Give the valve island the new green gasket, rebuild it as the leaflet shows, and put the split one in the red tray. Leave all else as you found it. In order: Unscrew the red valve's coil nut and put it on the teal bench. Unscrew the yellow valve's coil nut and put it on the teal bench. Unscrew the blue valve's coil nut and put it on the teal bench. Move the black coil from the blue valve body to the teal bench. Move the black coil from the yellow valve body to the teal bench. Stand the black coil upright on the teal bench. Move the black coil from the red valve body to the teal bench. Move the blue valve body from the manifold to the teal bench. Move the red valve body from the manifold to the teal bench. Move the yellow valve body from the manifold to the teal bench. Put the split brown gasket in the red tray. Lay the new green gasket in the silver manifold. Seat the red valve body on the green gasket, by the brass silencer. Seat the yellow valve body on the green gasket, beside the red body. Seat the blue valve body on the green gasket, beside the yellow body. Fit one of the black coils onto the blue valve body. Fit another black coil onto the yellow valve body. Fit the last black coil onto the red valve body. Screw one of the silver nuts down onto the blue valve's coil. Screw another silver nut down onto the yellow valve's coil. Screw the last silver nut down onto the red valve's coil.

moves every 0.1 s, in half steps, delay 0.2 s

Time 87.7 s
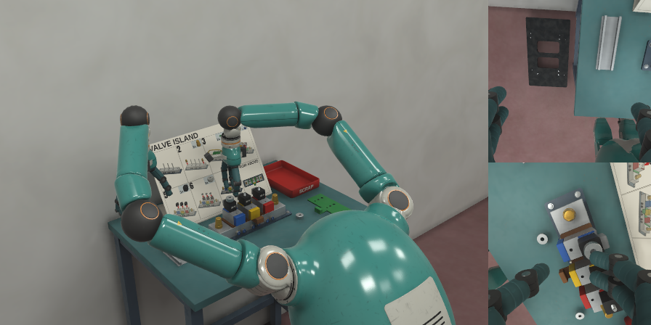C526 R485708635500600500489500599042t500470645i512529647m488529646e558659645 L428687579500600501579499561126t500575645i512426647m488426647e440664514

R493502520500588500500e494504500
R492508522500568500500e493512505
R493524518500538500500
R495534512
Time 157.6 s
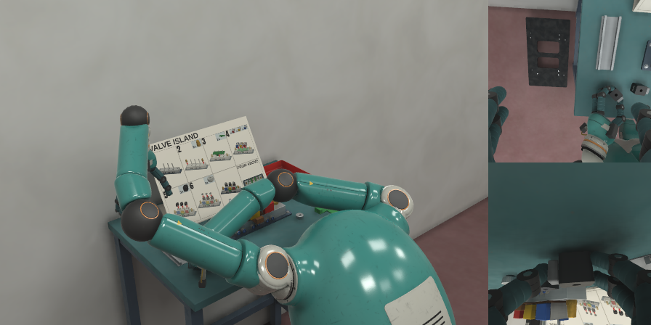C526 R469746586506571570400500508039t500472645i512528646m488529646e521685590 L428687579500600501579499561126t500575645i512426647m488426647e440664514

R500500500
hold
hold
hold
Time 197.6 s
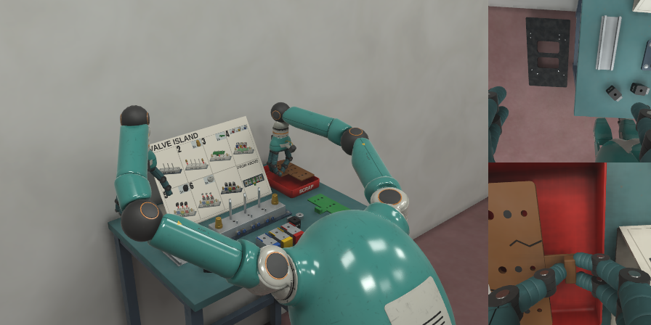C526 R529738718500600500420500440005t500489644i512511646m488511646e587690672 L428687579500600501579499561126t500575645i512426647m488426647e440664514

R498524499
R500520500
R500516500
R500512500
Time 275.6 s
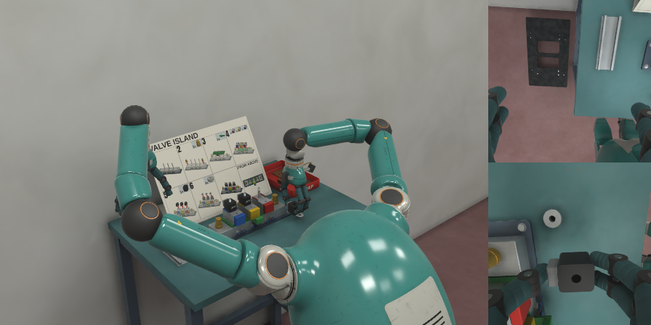C526 R534731645500600500560500420040t500472645i512528647m488528647e604680670 L428686579500600501579499561126t500575645i512426647m488426647e440664514

R444436531
R428448541
R416460549
R416478549500498500500e424494484
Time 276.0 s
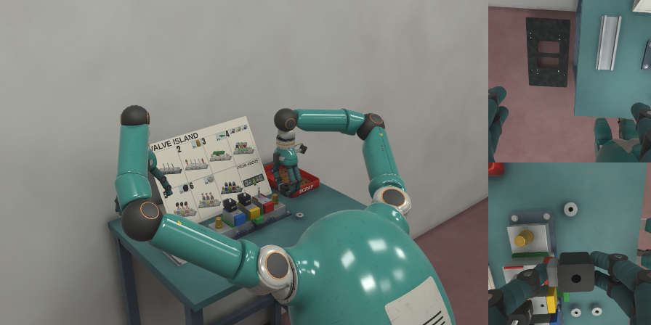C526 R524715651500600500560500420040t500472645i512528647m488528647e591675668 L428687579500600501579499561126t500575645i512426647m488426647e440664514

R424498545e434500485
R451520529502500501500e458508493
R478536513
R493528505
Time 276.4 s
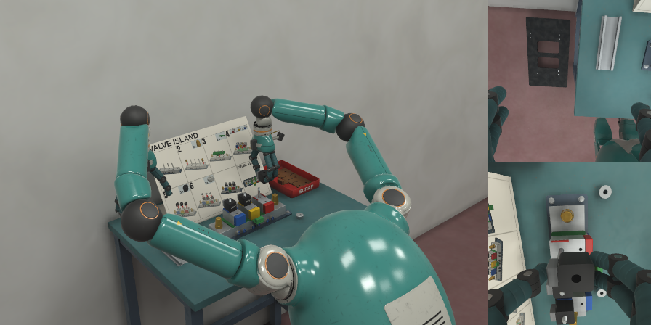C526 R507711660501600499561499421039t500472645i512528647m488528647e577675665 L428687579500600501579499561126t500575645i512426647m488426647e440664514

hold
hold
hold
R500502500
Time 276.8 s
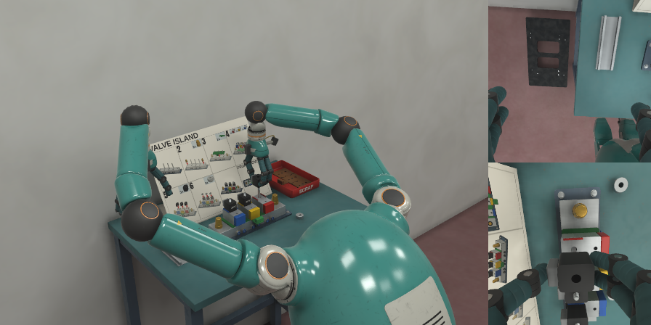C526 R506716661501600500561500420039t500472645i512528647m488528647e577677666 L428687579500600501579499561126t500575645i512426647m488426647e440664514

R503504500500498500500
R503508500500496500500
R500510500
R500512500500498500500
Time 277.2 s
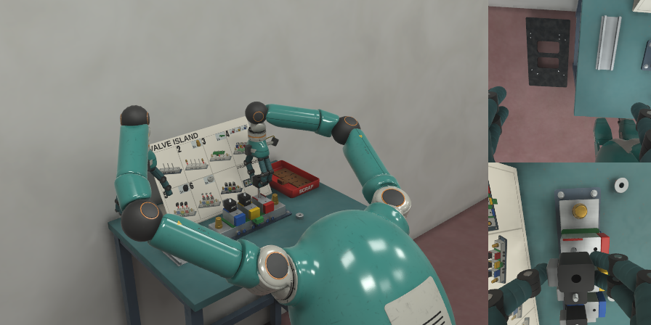C526 R506716661500600500561500421039t500472645i512528647m488528647e577677666 L428687579500600501579499561126t500575645i512426647m488426647e440664514

R500512500
R500510500
R500510500
R500510500
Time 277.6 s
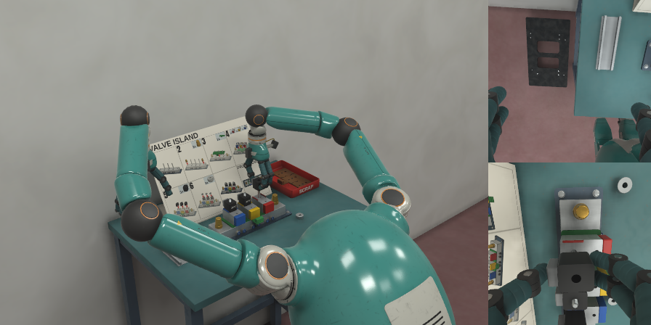C526 R506719661500600500562500422039t500472645i512528647m488528647e578678667 L428687579500600501579499561126t500575645i512426647m488426647e440664514

R500510500
R500510500
R500510500
R500510500
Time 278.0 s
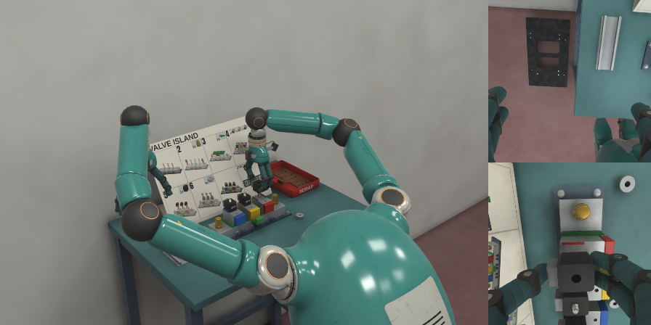C526 R506722661500600500562500422039t500472645i512528647m488528647e578679667 L428687579500600501579499561126t500575645i512426647m488426647e440664514

R500512500
R500512500
R500510500
R500510500
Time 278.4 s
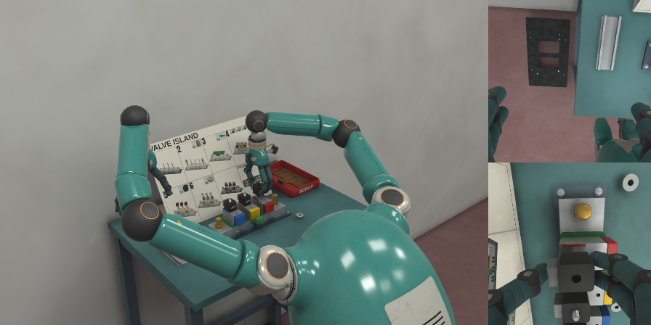C526 R506724661500600500562500422039t500472645i512528647m488528647e578680668 L428687579500600501579499561126t500575645i512426647m488426647e440664514

R500510500
R500510500
R500510500
R500510500
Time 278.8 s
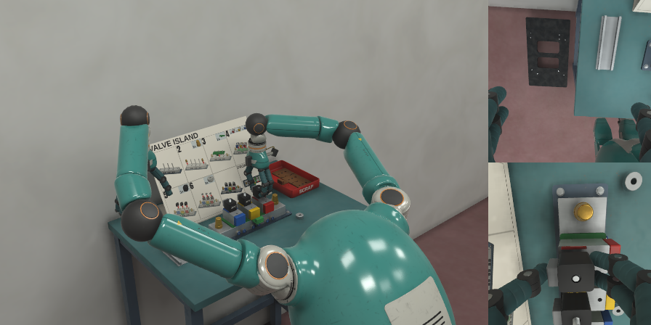C526 R506727661500600500562500422039t500472645i512528647m488528647e578682668 L428687579500600501579499561126t500575645i512426647m488426647e440664514

R500506500
R500504500
hold
hold
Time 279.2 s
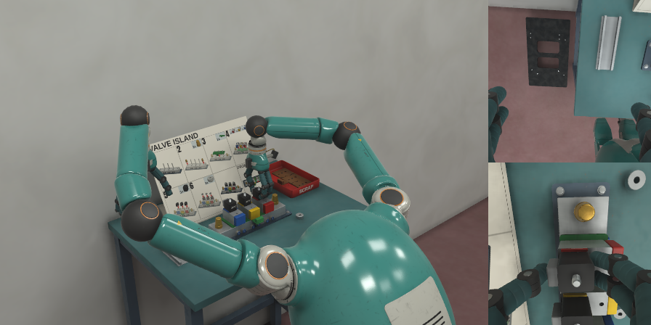C526 R506728661500600500562500422039t500472645i512528646m488528647e578683668 L428687579500600501579499561126t500575645i512426647m488426647e440664514

Rt500512497i500490498m500489497
R501502498500498500500t500504499i500497499m500496499
Rt500499500i500501500m500501500
R500500500500500500500t500498500i500502500m500503500
R500486500t500498500i500504500m500504500e501486496
R500468500t500497500i500504500m500504500
